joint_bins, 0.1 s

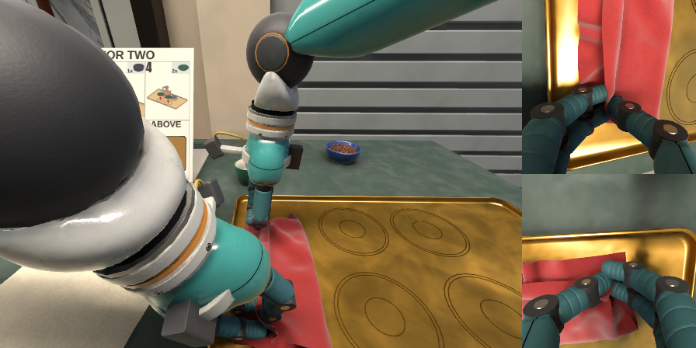R joints 94 30 -96 84 94 -60 73, 462 5 24, 0 11 -99, 100 -2 0, 0, tips 0 -5 143, 12 1 143, -12 6 146. L joints 69 43 -81 128 -133 68 15, 319 1 25, 20 -34 -92, -2 -94 35, 0, tips 0 6 147, 12 -6 148, -12 -4 148. Torso joints 481. Base. Head 0 30. Camera 198 0 261, 87 0 -50, 0 -100 0

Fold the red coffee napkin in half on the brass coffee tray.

128 127 128 127 128 127 128 0 128 128 128 128 128 128 128 128 128 128 128 128 128 128 128 128 0 128 128 128 128 128 128 128 128 128 128 128 128 128 128 128
